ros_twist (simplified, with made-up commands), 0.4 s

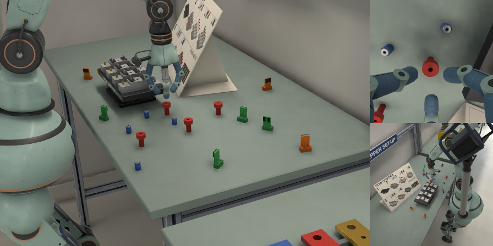R 348 -88 76, 0 1 -100, 28 96 1, 35, tips 0 -27 145, 21 12 145, -22 13 145. Base. Camera -180 -1578 724, 33 84 -43, 92 -39 -6

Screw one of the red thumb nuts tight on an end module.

twist: {linear: {x: 0.001, y: -0.001, z: -0.021}, angular: {x: -0.01, y: 0.00, z: -0.02}}
gripper: {position: 0.042}
thumb: {thumb_x: 0.000, thumb_y: -0.025, thumb_z: 0.008}
index: {index_x: 0.036, index_y: 0.019, index_z: 0.015}
middle: {middle_x: -0.030, middle_y: 0.019, middle_z: 0.015}
cmd_vel: {linear: {x: 0.000, y: 0.000}, angular: {z: 0.000}}
